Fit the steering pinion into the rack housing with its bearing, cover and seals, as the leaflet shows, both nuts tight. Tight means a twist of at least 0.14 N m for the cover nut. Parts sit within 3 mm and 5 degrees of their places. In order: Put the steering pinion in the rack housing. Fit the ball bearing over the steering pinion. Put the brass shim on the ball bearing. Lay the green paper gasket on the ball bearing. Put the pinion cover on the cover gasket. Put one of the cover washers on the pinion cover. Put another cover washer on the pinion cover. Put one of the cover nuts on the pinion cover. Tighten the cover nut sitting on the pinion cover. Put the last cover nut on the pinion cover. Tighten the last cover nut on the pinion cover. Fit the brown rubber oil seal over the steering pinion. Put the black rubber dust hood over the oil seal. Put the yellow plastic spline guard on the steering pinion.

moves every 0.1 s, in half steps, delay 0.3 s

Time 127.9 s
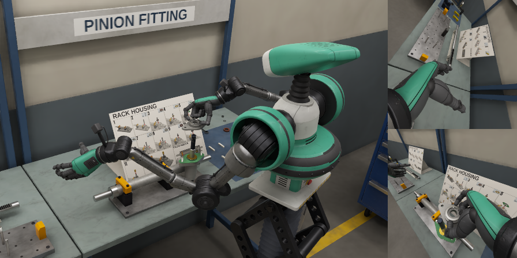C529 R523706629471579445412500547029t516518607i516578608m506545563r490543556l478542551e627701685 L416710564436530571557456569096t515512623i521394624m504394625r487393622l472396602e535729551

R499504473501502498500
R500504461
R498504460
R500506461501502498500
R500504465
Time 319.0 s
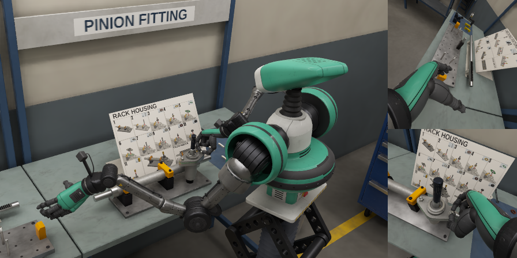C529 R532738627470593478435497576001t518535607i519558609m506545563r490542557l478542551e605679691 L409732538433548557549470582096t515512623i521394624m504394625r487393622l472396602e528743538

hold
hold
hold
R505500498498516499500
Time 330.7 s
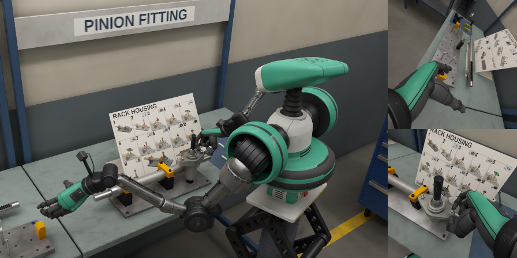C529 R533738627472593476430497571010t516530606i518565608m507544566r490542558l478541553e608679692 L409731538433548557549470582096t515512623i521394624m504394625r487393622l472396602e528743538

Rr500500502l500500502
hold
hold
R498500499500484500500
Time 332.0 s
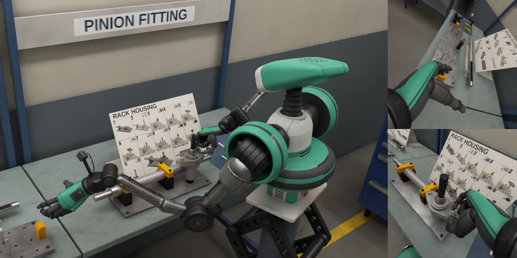C529 R532738627479593469413497550009t517530606i518564608m507543574r490540566l479540559e616677694 L409731538433548557549470582096t515512623i521394624m504394625r487393622l472396602e528743538

Ri500495500
Ri501495500
Ri501495500
Rt500496500i501495500
Rt501502498i501495497r500500499
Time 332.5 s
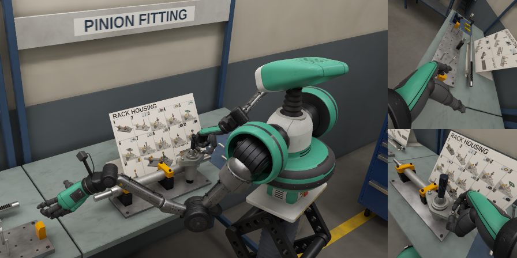C529 R532738627479593469413497550005t517532606i518561608m507543574r490540566l479540559e616677694 L409732538433548557549470582096t515512623i521394624m504394625r487393622l472396602e528743538

R501500498t502514492i503486490m500500498r500500497l500500498
Rt503524486i505479483m500500497
Rt504525484i506477481m500500497r500500497l501500497
Rt504524485i506476482m500500497r500500497
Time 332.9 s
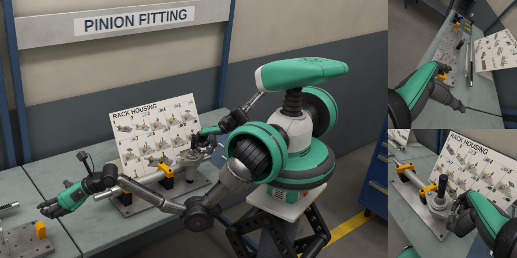C529 R532738627479593469414497550003t517532606i519557609m507543574r490540566l479540559e616677694 L409732538433548557549470582096t515512623i521394624m504394625r487393622l472396602e528743538

Rt504526482i506474479m500500497l501501498
Rm500500497r500500497l500500498
Rm500500497r500500497l500500498
Ri506474478m500500497l500500498
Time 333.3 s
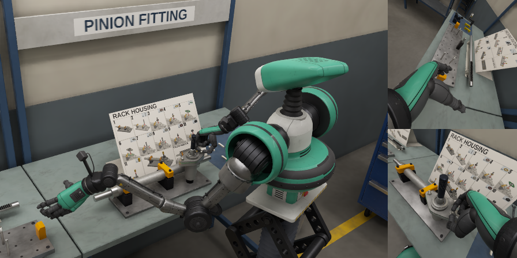C529 R532738627479593469413497550001t517534606i518558609m507543571r491540562l479540556e616677694 L409731538433548557549470582096t515512623i521394624m504394625r487393622l472396602e528743538

Rm500500497r500501497l500501498
R501502498500508500500
R503502499500522500500m500501498l500501498
R504502500500532500500m500501498r499501499
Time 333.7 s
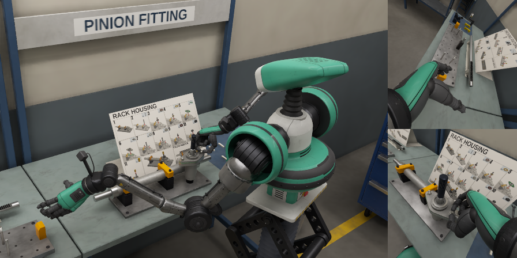C529 R532738627479593469413497550001t517535606i519558609m507543567r491540559l479540554e616677694 L409731538433548557549470582096t515512623i521394624m504394625r487393622l472396602e528743538

R506502501500536500500e462506487
R505502502500530500500
R505502502500518500500i506473477m500501499r500502499
hold
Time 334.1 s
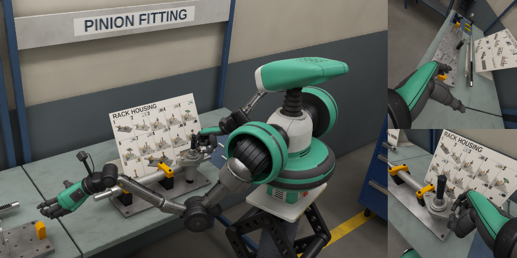C529 R532738627475593472420497560001t516535606i519558609m507544564r491541557l479541551e613678694 L409732538433548557549470582096t515512623i521394624m504394625r487393622l472396602e528743538

hold
hold
R505504502499516497500
R507504503499530497500
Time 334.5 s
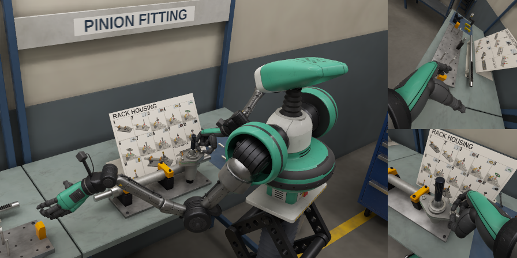C529 R532738627471593475429497570001t515535606i519558610m507545562r490543556l478541551e609678692 L409732538433548557549470582096t515512623i521394624m504394625r487393622l472396602e528743538

R507502503501526498500
hold
hold
hold
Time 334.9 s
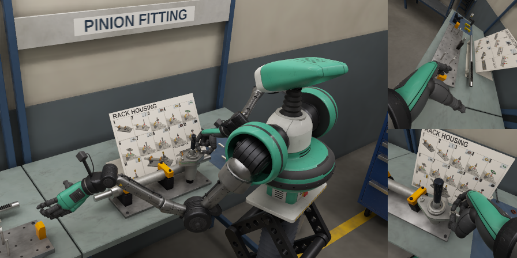C529 R532738627469593478437497578002t515535606i519558610m507545562r490543556l478541551e606679691 L409732538433548557549470582096t515512623i521394624m504394625r487393622l472396602e528743538

Rt504514493i503484490
Rt499500500i500499500
R507504503t500499500i500501500
Rt500498500i500502500
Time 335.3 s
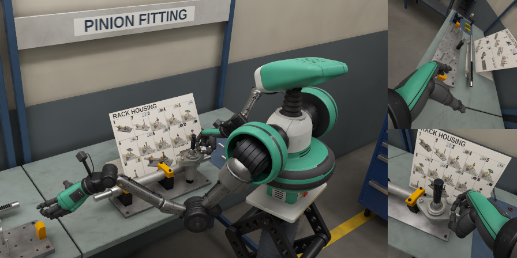C529 R532738627469593479438497579001t515535606i519559610m507545562r490543556l478541551e604679690 L409732538433548557549470582096t515512623i521394624m504394625r487393622l472396602e528743538

Rt500497500i500503500
Rt500496500i500503500
Rt501495500i500506498m500499504r500499504l500500502
Rt502497500i499504498m500498507l500499503
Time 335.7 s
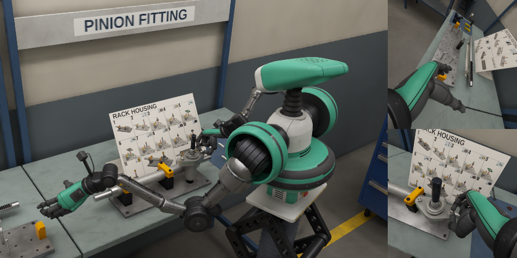C529 R533738627469593480439497579003t514535606i518560610m507545562r490543556l478541551e604680690 L409732538433548557549470582096t515512623i521394624m504394625r487393622l472396602e528743538

Rt502499500i499502498m500499508r500498507l500498506
Rt502500500i500499499m499499507
Rm499500505r500500503l500500503
Ri500499500r500500502l501500502
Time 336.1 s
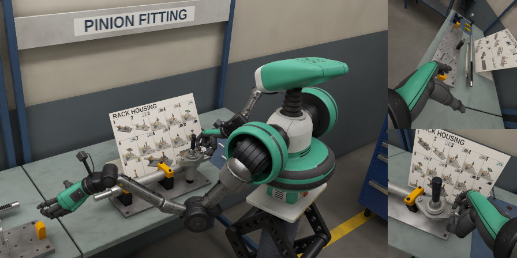C529 R533738627469593480439497579010t515530606i518565609m507544566r490542559l478541553e604680690 L409732538433548557549470582096t515512623i521394624m504394625r487393622l472396602e528743538

Rr500500502
hold
Rm500500501l500500501
R502496501t500497501i500503500r500499501l500500501
R505482504t499491501i499508499
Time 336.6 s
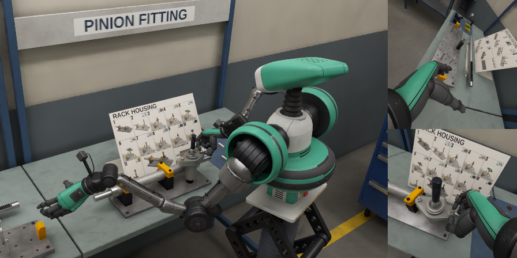C529 R533738627469593480439497579009t517530606i518565608m506543573r490541565l479539558e604680690 L409732538433548557549470582096t515512623i521394624m504394625r487393622l472396602e528743538

R511468509501500498500t499489500i499510499
R524462520509500489500e516464507
R537466530517500477500e511456500
R539472544522500471500e516458503
R535478558520502474500e530466507
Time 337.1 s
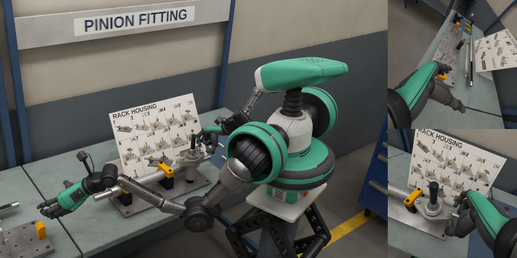C529 R534734628470593480439498579022t516521607i517573607m506543574r490540566l479539559e605678691 L409732538433548557549470582096t515512623i521394624m504394625r487393622l472396602e528743538

R526484584
R517490607501502498500
R513496622496502505500
R510500623494504508500
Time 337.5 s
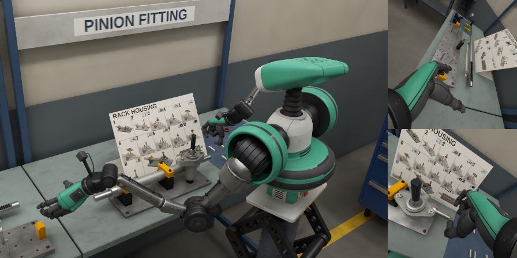C529 R542729638486599493439497580026t516518606i517575607m506543574r490540566l479539559e610670692 L409731538433548557549470582096t515512623i521394624m504394625r487393622l472396602e528743538

R512508619494504508500
R517516618494502508500
R524526616494502508500
R529534614493504510500
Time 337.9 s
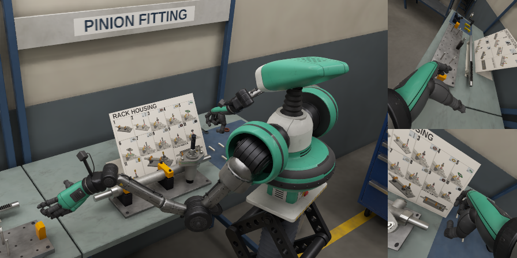C529 R545728659484598491441498580026t516518606i517575607m506543574r490540566l479539559e634673697 L409731538433548557549470582096t515512623i521394624m504394625r487393622l472396602e529742538

R533540612492504512500
R534542610492504512500
R537546607492504512500
R538550605492504512500
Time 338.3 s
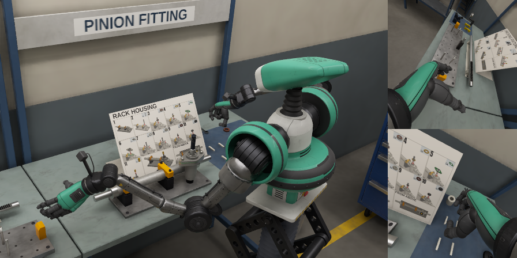C529 R549733683478597486442499582026t516518606i517575607m506543574r490540566l479539559e656678694 L409732538433548557549470582096t515512623i521394624m504394625r487393622l472396602e528742538

R539552603491504509500
R540552601491506509500
R541552602493506510500
R541554602493504510500
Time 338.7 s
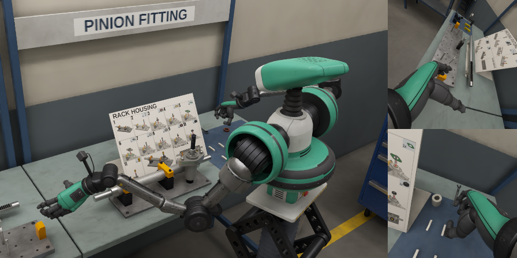C529 R558744707469593481444499583026t516518606i517575607m506543574r490540566l479539559e669681688 L409731538433548557549470582096t515512623i521394624m504394625r487393622l472396602e528742538

R540556600492504512500
R537558593492504512500
R527558571
R516556542498502504500e471504515
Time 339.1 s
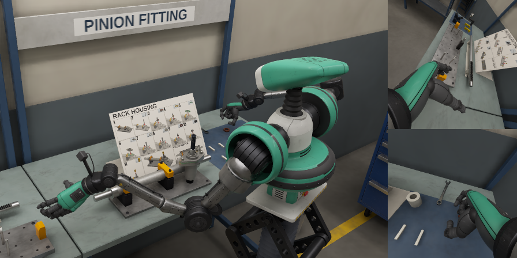C529 R565753725464590477446500584026t516518606i517575607m506543574r490540566l479539559e671683687 L409731538433548557549470582096t515512623i521394624m504394625r487393622l472396602e528742538

R508536517e481502509
R501512507
hold
hold
